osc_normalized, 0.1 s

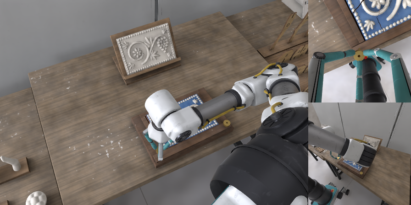R 312 -177 105, 0 0 -100, -96 -28 0, 21, tips 0 -18 199, 14 8 199, -14 8 199. Base. Camera 51 97 997, 40 -37 -84, -68 -73 0

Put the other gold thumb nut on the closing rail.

[0.002, 0.004, -0.001, 0.003, -0.008, 0.012, 0.93, 0.000, 0.000, 0.000, 0.000, 0.000, 0.000, 0.000, 0.000, 0.000, 0.000, 0.000, 0.000]
